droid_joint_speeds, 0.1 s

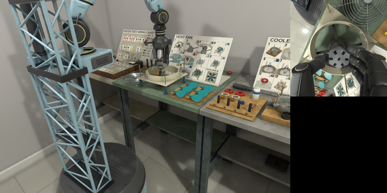R joints 39 25 7 134 -6 22 -53, 450 -246 943, 1 1 -100, 90 43 1, 56, tips 0 -39 176, 30 34 178, 0 40 179, -30 35 178. Torso joints 555. Camera -541 -923 1322, 68 58 -45, 61 -79 -8

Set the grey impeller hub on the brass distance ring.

[-0.10, 0.03, -0.09, 0.01, -0.04, -0.06, 0.11, 0.73, 0.000, 0.024, -0.007, 0.000, -0.016, -0.005, 0.000, -0.012, -0.005, 0.000, -0.016, -0.005, 0.000]
